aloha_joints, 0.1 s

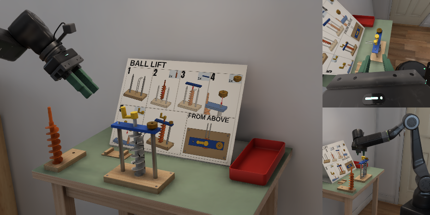R joints -37 25 83 -43 80 -72, 550 125 251, 35 -57 -74, -86 -51 -2, 36. Torso joints 346. Camera -67 -748 531, 68 67 -31, 69 -72 -5
[-0.647, 0.443, 1.445, -0.744, 1.398, -1.258, 0.32, 0.346]

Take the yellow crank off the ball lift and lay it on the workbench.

[-0.541, 0.513, 1.333, -0.718, 1.472, -1.242, 0.32, 0.346]
